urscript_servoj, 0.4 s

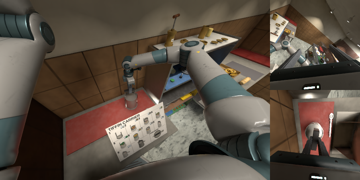R joints 91 25 -107 93 -90 73 -27, 631 -109 240, 0 0 -100, -100 -7 0, 24. L joints 104 -5 -7 96 101 -93 71, 342 -88 990, -23 -94 -25, -63 -5 77, 128. Torso joints 934. Head -15 48. Camera 134 -22 807, 64 -17 -75, -26 -97 0
servoj([1.5913, 0.4408, -1.8701, 1.6198, -1.5680, 1.2768, -0.4655]) # right
rq_move(207) # right
servoj([1.8071, -0.0959, -0.1141, 1.6711, 1.7695, -1.6247, 1.2308]) # left
rq_move(0) # left
set_torso([0.934])
set_head([-0.2612, 0.8361])

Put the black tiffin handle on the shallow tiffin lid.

servoj([1.5657, 0.4462, -1.8798, 1.5946, -1.5891, 1.2575, -0.4889]) # right
rq_move(219) # right
